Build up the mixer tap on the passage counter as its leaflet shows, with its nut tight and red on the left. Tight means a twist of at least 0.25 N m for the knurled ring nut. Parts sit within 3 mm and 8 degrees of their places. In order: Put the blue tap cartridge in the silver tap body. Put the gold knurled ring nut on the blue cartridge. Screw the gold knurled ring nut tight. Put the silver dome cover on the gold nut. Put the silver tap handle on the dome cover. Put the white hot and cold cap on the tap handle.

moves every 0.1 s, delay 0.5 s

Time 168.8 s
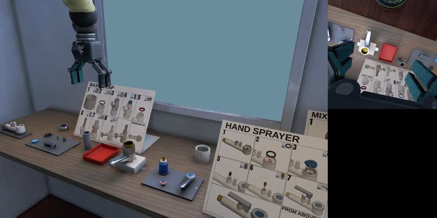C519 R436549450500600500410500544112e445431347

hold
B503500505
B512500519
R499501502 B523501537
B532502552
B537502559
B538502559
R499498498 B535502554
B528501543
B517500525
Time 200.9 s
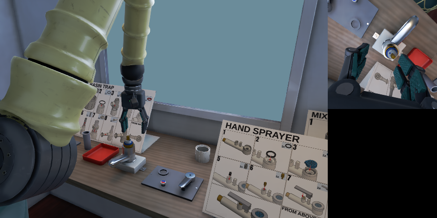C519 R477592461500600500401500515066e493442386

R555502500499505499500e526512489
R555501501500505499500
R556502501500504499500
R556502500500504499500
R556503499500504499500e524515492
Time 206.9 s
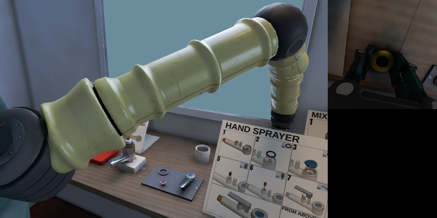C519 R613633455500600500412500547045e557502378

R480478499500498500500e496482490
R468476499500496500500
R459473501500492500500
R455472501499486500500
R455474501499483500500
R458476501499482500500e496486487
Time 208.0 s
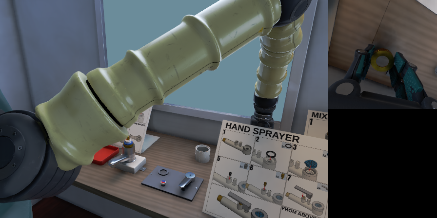C519 R590616456501600500403501526045e548481370

R465482500499481501500e496489489
R462481500500481500500e495489490
R460483500500481500500e494490492
R459486500500481500500e495492495
R459489501499481501500e496494497
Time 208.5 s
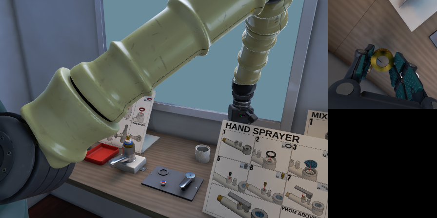C519 R568605457500600500401500487045e545474364

R461492501500482501500e496494499
R461494501500482501500e496496500
R459495500500481500500e496496502
R457495501500481500500e496497504
R458496501500481501500e496497506
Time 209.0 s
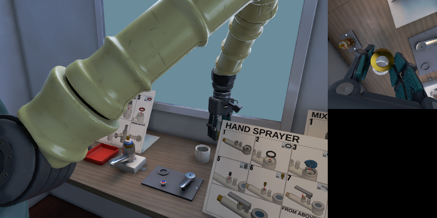C519 R547597457501600500412501452045e542468360

R459497501500481501500e495498508
R459498501500482500500e495498509
R458499500500482500500
R458500501500481501500
R458500501500481501500
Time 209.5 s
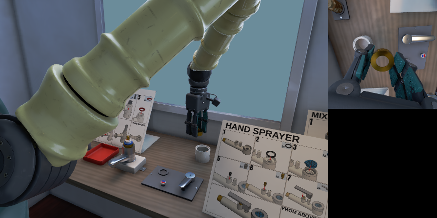C519 R528594458501600500431501428045e539465362

R458500501500481501500e493500515
R459500502500481501500e493501516
R459501501500482500500e492501518
R459501501500482500500
R458502501500481501500
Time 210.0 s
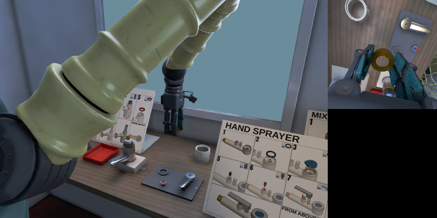C519 R506594459501600500461500408045e535464369

R457502501500482501500
R458503501500485501500
R462504501500488501500e486501522
R472507501500492501500e490503518
R484510500500496501500e493504514
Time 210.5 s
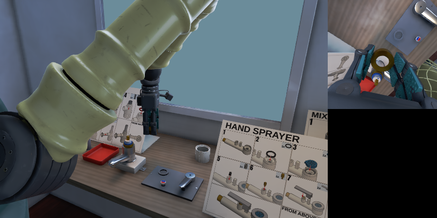C519 R483595460501600500495500400045e529463380

R494513500e496505511
R499512500e498504509
R500508500500500500500e499503505
Re499501502
hold
